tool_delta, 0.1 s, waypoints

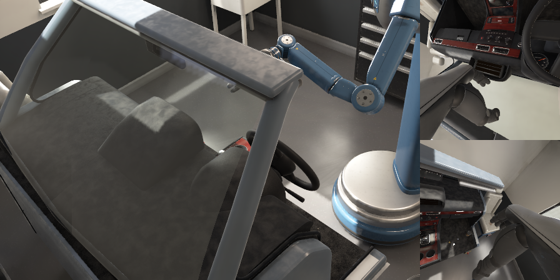R -50 741 2043, 0 100 0, -100 0 6, 136, tips 21 -15 175, 30 148 177, 6 149 178, -18 150 173, -40 147 146. L 6 1111 1615, -37 -31 -87, 82 -56 -15, 94, tips 21 -32 177, 30 -144 178, 6 -149 178, -18 -96 173, -39 -106 155. Camera 2513, -9 66 75, 99 13 0

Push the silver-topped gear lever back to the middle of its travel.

R500499499500500500500 L514477480504509494496t500495500i500498500r500507500l500506500
